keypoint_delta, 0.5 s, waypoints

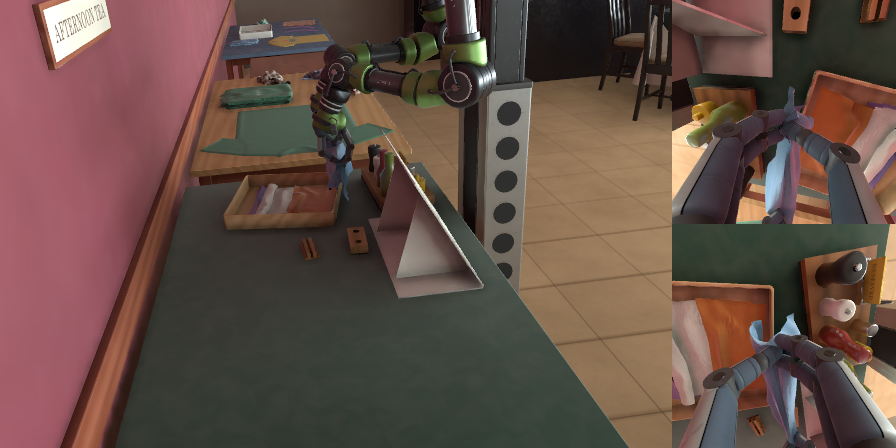R -40 571 1805, 19 98 2, 98 -20 5, 0, tips 0 -11 143, 12 -2 146, -12 -6 143. L -28 573 1619, 19 98 3, -98 19 -5, 0, tips 0 7 143, 12 -6 145, -12 -6 145. Base. Camera 743, -3 42 90, 100 7 0

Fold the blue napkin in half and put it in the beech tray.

R536514508510499500510497499t500511495i500487493m500492496 L536513508502499500502499500t500487493i500512494m500509496
